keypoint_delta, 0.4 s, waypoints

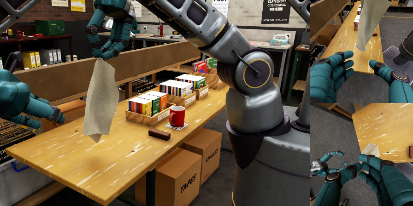R -196 148 991, -30 91 -28, 69 41 60, 0, tips 0 -13 231, 37 1 232, 0 12 237, -37 1 232. L -333 314 772, 35 61 71, 89 1 -45, 56, tips 0 44 232, 37 -41 235, 0 -41 235, -37 -41 235. Camera 580, 0 33 94, 100 -1 0

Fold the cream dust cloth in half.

R500500497483500525496502521t500510495i500500500m500485494r500500500 L532421474489482530472482513t500500500i500500500m500500500r500500499
